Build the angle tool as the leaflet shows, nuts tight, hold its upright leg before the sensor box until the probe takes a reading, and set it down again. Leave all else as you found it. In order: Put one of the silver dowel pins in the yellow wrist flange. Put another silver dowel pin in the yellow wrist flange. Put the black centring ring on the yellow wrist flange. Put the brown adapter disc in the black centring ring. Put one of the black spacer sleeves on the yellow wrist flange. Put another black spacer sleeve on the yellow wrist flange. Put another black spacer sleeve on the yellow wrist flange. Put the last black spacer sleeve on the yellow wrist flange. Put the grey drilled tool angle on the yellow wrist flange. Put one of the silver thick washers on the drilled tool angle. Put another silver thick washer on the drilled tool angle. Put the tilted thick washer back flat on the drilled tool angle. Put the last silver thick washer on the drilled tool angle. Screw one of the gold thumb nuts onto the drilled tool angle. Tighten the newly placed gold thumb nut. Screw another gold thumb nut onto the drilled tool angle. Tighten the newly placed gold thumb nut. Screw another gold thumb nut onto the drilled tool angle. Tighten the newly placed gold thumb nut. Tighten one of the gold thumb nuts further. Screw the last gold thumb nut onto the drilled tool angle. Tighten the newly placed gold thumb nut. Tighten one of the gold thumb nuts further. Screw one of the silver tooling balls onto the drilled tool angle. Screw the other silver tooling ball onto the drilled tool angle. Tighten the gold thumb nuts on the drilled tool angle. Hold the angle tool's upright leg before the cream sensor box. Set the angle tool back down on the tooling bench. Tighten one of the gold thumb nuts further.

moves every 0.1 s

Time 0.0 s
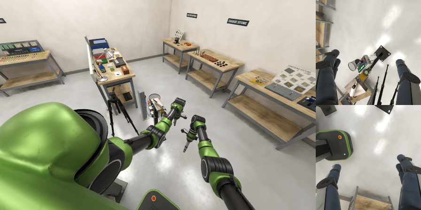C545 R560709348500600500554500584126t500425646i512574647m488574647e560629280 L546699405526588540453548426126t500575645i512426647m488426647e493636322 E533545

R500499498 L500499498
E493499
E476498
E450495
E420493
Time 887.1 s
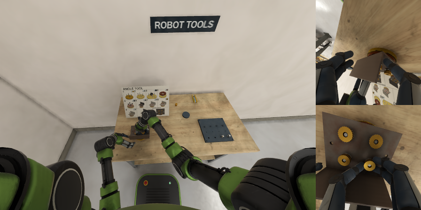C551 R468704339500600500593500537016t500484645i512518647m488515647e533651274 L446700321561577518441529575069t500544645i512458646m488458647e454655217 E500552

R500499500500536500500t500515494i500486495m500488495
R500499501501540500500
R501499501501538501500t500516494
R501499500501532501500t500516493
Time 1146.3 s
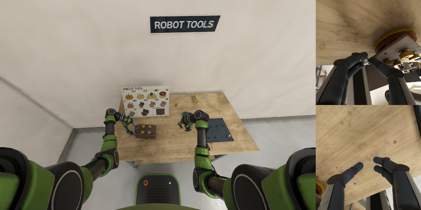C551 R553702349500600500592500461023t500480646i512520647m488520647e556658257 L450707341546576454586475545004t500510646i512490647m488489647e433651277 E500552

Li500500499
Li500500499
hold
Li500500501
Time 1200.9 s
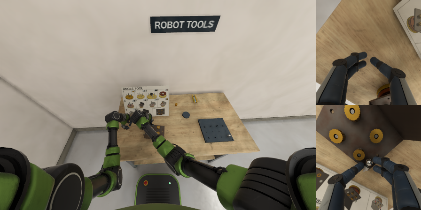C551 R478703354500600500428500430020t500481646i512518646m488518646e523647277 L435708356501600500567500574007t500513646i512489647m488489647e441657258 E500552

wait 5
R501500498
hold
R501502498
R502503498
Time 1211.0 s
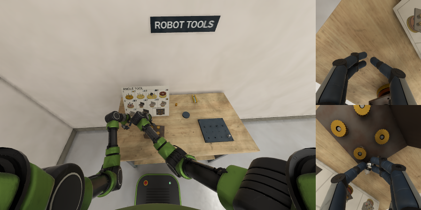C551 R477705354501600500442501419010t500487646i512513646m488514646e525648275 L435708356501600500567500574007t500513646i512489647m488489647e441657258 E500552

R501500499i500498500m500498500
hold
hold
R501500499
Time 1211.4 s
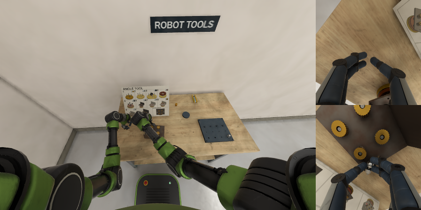C551 R477705354501600500442501419007t500489645i512512646m488513646e525648276 L435708356501600500567500574007t500513646i512489647m488489647e441657258 E500552

hold
R501499500
R501498500
R501497500
Rt500499500
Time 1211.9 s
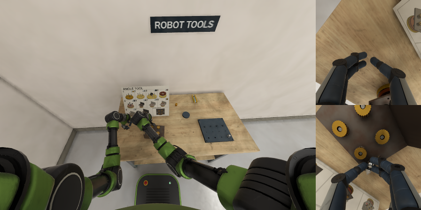C551 R477704354501600500442501419006t500489644i512512646m488513646e525648276 L435708356501600500567500574007t500513646i512489647m488489647e441657258 E500552

Ri500501500
Rm500501500
R501499499m500499500
Rt500501500i500499500
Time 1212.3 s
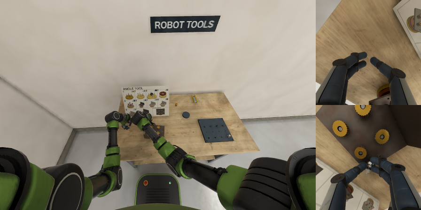C551 R477704354501600500442501419008t500488645i512513646m488513646e525648276 L435708356501600500567500574007t500513646i512489647m488489647e441657258 E500552

Rt500502500
hold
hold
Rt500499500
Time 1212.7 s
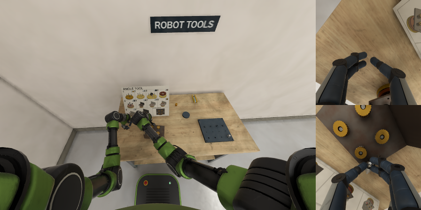C551 R477704354501600500442501419005t500489645i512512647m488512646e525648276 L435708356501600500567500574007t500513646i512489647m488489647e441657258 E500552

hold
hold
Ri500501500m500501500
Rt500498501i500502500m500502500
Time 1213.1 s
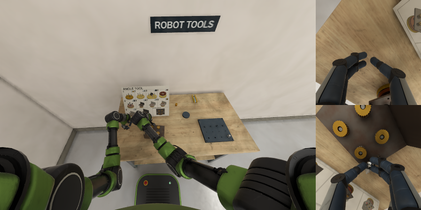C551 R477704354501600500442501419007t500488645i512512647m488512646e525648276 L435708356501600500567500574007t500513646i512489647m488489647e441657258 E500552

Rt500496501i500504500m500504500
Rt500495500
Rt500496500
Rt500498500
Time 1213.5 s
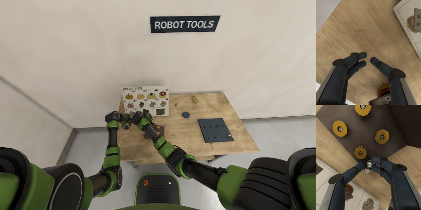C551 R477704354501600500442501419015t500483645i512515647m488515646e525648275 L435708356501600500567500574007t500513646i512489647m488489647e441657258 E500552

hold
hold
hold
hold
hold
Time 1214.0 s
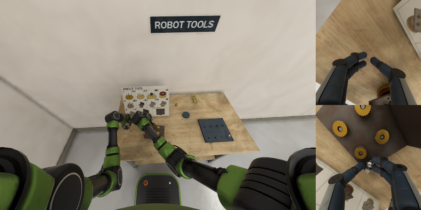C551 R477704354501600500442501419016t500483645i512516647m488516646e525648275 L435708356501600500567500574007t500513646i512489647m488489647e441657258 E500552

hold
hold
R500500499500499500500
R499501499500498500500
R499502498500496500500
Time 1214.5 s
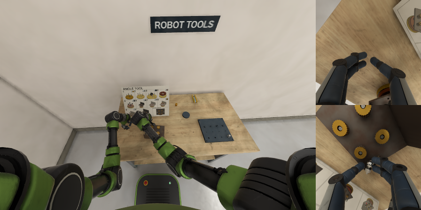C551 R477704354501600500443501418016t500483645i512516647m488516646e525648276 L435708356501600500567500574007t500513646i512489647m488489647e441657258 E500552

R499502498500496500500
R500502498500496500500
R500502499
hold
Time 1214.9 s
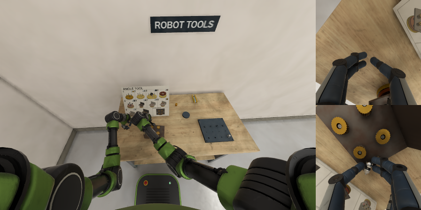C551 R477705354501600500446501416016t500483645i512516647m488516646e525648275 L435708356501600500567500574007t500513646i512489647m488489647e441657258 E500552

hold
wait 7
R501500499
hold
hold
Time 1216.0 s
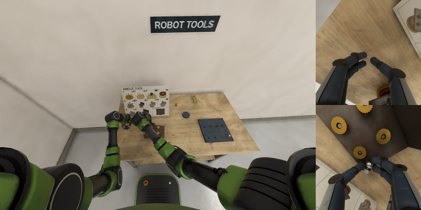C551 R477705354501600500446501416016t500483645i512516647m488516646e525648275 L435708356501600500567500574007t500513646i512489647m488489647e441657258 E500552

hold
hold
hold
hold
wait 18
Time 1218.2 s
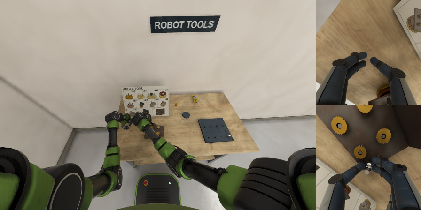C551 R477705354501600500446501416016t500483645i512516646m488516646e525648275 L435708356501600500567500574007t500513646i512489647m488489647e441657258 E500552

hold
hold
hold
hold
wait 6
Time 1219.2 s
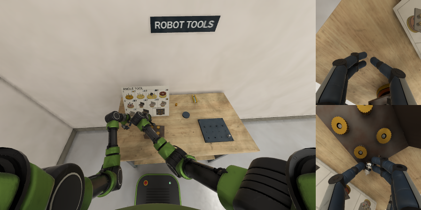C551 R477705354501600500446501416016t500483645i512516646m488516646e525648275 L435708356501600500567500574007t500513646i512489647m488489647e441657258 E500552

R501499499
hold
hold
hold
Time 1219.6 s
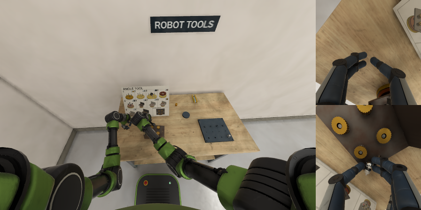C551 R477705354501600500446501416016t500483645i512516646m488516646e525648275 L435708356501600500567500574007t500513646i512489647m488489647e441657258 E500552

Rt500503500i500497500m500498500
Rt500502500i500498500m500499500
Rt500502500i500498500m500498500
Rt500502500
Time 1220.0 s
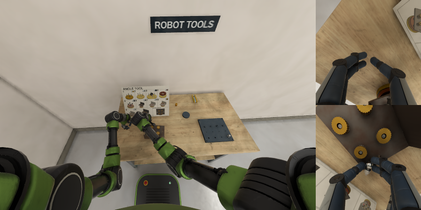C551 R477705354501600500446501416013t500485645i512514647m488515646e525648275 L435708356501600500567500574007t500513646i512489647m488489647e441657258 E500552

Rt500501500
Rt500502500i500498500
Rt500502499
hold
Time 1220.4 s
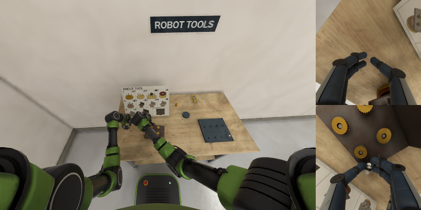C551 R477705354501600500446501416011t500486645i512513647m488514646e525648275 L435708356501600500567500574007t500513646i512489647m488489647e441657258 E500552

Rm500498499
Rm500498500
Ri500499499
hold
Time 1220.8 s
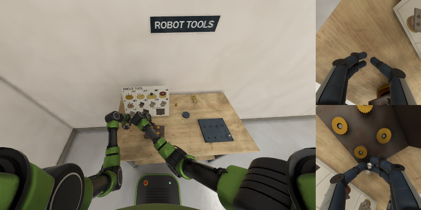C551 R477705354501600500446501416009t500487645i512512647m488513646e525648275 L435708356501600500567500574007t500513646i512489647m488489647e441657258 E500552

hold
hold
hold
hold
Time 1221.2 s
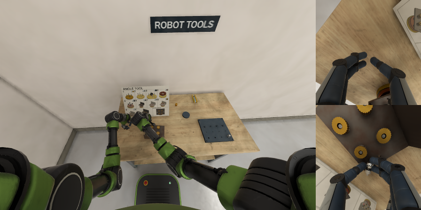C551 R477705354501600500446501416008t500487645i512511646m488513646e525648275 L435708356501600500567500574007t500513646i512489647m488489647e441657258 E500552

hold
hold
hold
hold
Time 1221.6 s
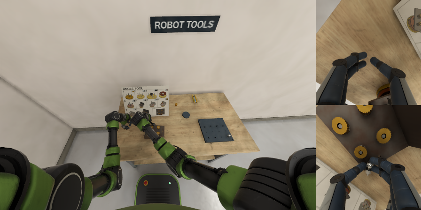C551 R477705354501600500446501416009t500487645i512512646m488513647e525648275 L435708356501600500567500574007t500513646i512489647m488489647e441657258 E500552

hold
hold
hold
hold
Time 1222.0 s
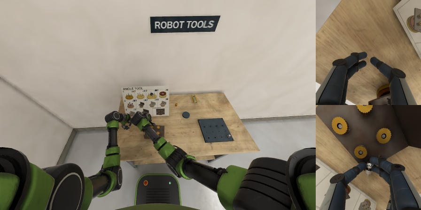C551 R477705354501600500446501416009t500487645i512512646m488513647e525648275 L435708356501600500567500574007t500513646i512489647m488489647e441657258 E500552

hold
hold
hold
hold
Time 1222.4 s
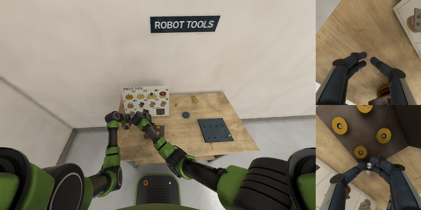C551 R477705354501600500446501416009t500487645i512512646m488514647e525648275 L435708356501600500567500574007t500513646i512489647m488489647e441657258 E500552

R501499500
R501498500
hold
R501497499
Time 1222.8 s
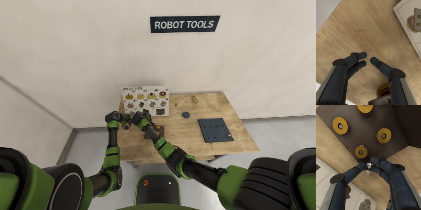C551 R477705354501600500446501416009t500487645i512512646m488513647e525648275 L435708356501600500567500574007t500513646i512489647m488489647e441657258 E500552

hold
hold
hold
hold
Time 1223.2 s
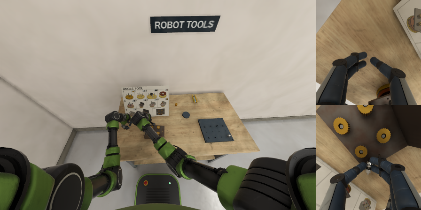C551 R477704354501600500446501416008t500487644i512512646m488513646e525648275 L435708356501600500567500574007t500513646i512489647m488489647e441657258 E500552

hold
hold
hold
hold
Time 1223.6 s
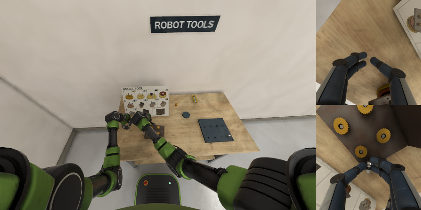C551 R477704354501600500446501416008t500487644i512512646m488513646e525648275 L435708356501600500567500574007t500513646i512489647m488489647e441657258 E500552

hold
R501501499
R501502499
R501503499
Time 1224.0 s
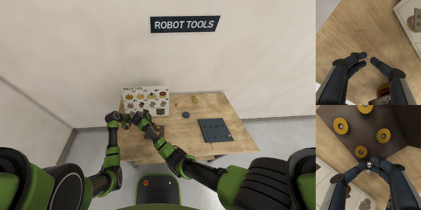C551 R477704354501600500446501416008t500487644i512512646m488513646e525648275 L435708356501600500567500574007t500513646i512489647m488489647e441657258 E500552

hold
R500503499
hold
hold
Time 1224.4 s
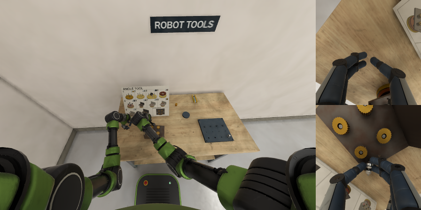C551 R477705354501600500446501416009t500486645i512512646m488514647e525648275 L435708356501600500567500574007t500513646i512489647m488489647e441657258 E500552

hold
hold
hold
hold
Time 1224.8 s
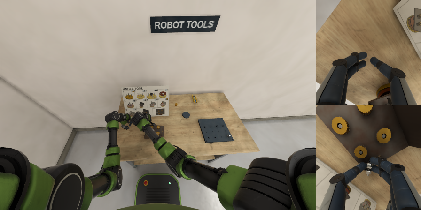C551 R477705354501600500446501416009t500486645i512512646m488514647e525648275 L435708356501600500567500574007t500513646i512489647m488489647e441657258 E500552

hold
hold
R501500499
hold
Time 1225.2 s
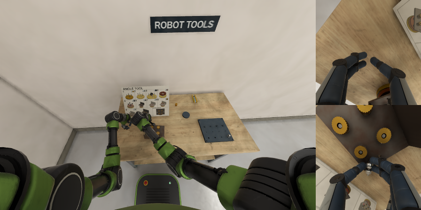C551 R477705354501600500446501416009t500486645i512512646m488514647e525648275 L435708356501600500567500574007t500513646i512489647m488489647e441657258 E500552

hold
hold
hold
Rt500504499i500498499m500497498
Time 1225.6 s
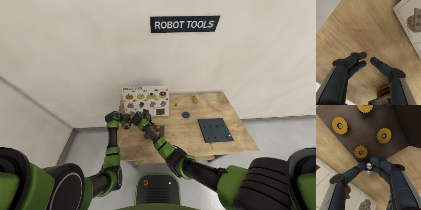C551 R477705354501600500446501416010t500486645i512512646m488514647e525648275 L435708356501600500567500574007t500513646i512489647m488489647e441657258 E500552

Rt500501501i500498501m500496500
Ri500500501m500498499
Rt500503499i500498499m500495499
Rt500505498i500497499m500494499
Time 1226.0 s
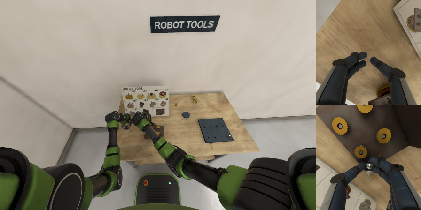C551 R477705354501600500446501416008t500487645i512510646m488513646e525648275 L435708356501600500567500574007t500513646i512489647m488489647e441657258 E500552

Ri500497499
Rm500495499
hold
hold
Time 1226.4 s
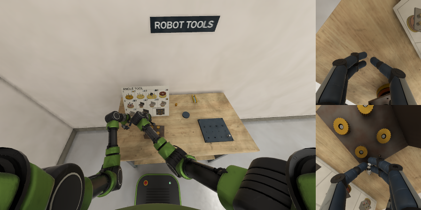C551 R477704354501600500446501416003t500489644i512508646m488511646e525648276 L435708356500600500567500574007t500513646i512489647m488489647e441657258 E500552

hold
hold
Rt500501500i500502500m500498500
R500504499t500497501i500505500m500502500
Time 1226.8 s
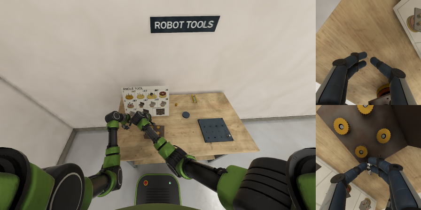C551 R477704354501600500446501416004t500488644i512508646m488511646e525648276 L435708356500600500567500574007t500513646i512489647m488489647e441657258 E500552

Rt500495502i500507501m500504501
Ri500506501
hold
hold
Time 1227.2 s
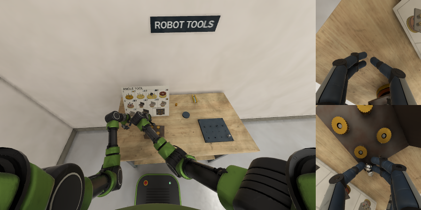C551 R477705354501600500446500416014t500484646i512515646m488515647e525648275 L435708356501600500567500574007t500513646i512489647m488489647e441657258 E500552

hold
hold
hold
hold
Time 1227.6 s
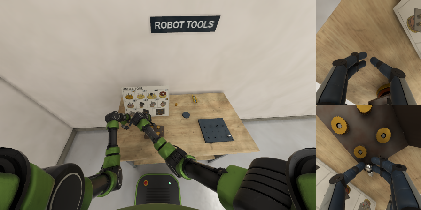C551 R477705354501600500446501416014t500484646i512515646m488515647e525648275 L435708356501600500567500574007t500513646i512489647m488489647e441657258 E500552

hold
hold
hold
hold
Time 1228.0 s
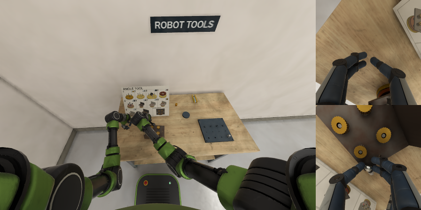C551 R477705354501600500446501416014t500484646i512515646m488515647e525648275 L435708356501600500567500574007t500513646i512489647m488489647e441657258 E500552

hold
hold
hold
hold
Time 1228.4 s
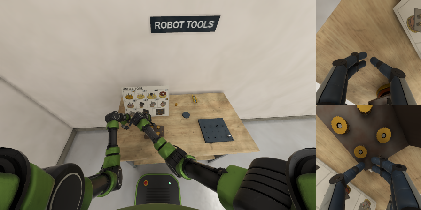C551 R477705354501600500446501416014t500484646i512515646m488515647e525648275 L435708356501600500567500574007t500513646i512489647m488489647e441657258 E500552

hold
hold
hold
hold
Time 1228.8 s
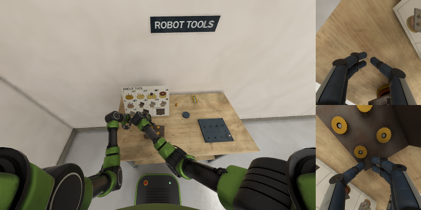C551 R477705354501600500446501416014t500484646i512515646m488515647e525648275 L435708356501600500567500574007t500513646i512489647m488489647e441657258 E500552

hold
hold
hold
R500496499 L500499495500499500500
R500491499 L499499491500498500500
